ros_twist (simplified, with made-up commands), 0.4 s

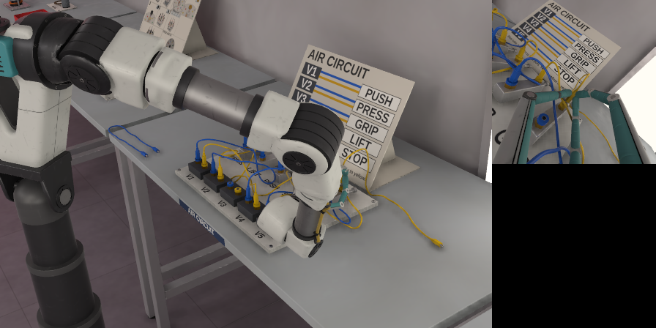R 524 -474 79, 98 -15 -14, -14 -99 10, 5, tips 0 -12 198, 5 6 198, -3 6 196. Base. Camera -827 -933 902, 77 42 -48, 44 -90 -7

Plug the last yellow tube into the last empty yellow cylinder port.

twist: {linear: {x: -0.004, y: 0.001, z: -0.016}, angular: {x: 0.00, y: 0.00, z: 0.00}}
gripper: {position: 0.013}
thumb: {thumb_x: 0.000, thumb_y: 0.003, thumb_z: 0.000}
index: {index_x: -0.006, index_y: -0.002, index_z: -0.003}
middle: {middle_x: 0.003, middle_y: -0.001, middle_z: -0.001}
cmd_vel: {linear: {x: 0.000, y: 0.000}, angular: {z: 0.000}}
